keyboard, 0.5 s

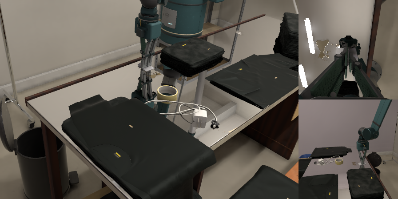R 32 698 1361, 0 100 0, -69 0 73, 2. Camera 1471, 4 55 83, 100 -7 0

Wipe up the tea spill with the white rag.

> a2 w1 x2
